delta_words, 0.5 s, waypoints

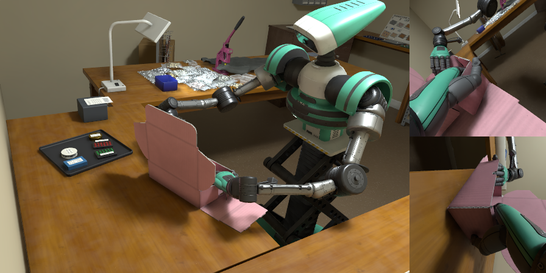R -91 674 1089, -39 78 -50, 75 -5 -66, 16, tips 16 37 121, 21 68 125, 4 67 125, -13 66 122, -28 67 109. L 117 708 966, -12 93 35, 38 37 -85, 0, tips 60 -96 70, 22 -97 125, 10 -96 123, -13 -97 122, -29 -91 109. Base. Camera 1525, 4 46 89, 100 -8 0

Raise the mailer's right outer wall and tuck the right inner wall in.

R left 8 near 2 tipnear 1 tipleft 1 close 15t502524490i499479493m501486495r501493498l500496500 L right 2 down 15 near 1 tipnear 1 cw 1 tipright 3 open 1t492498499i500501500m502510502r500500500l500499499 B500500500
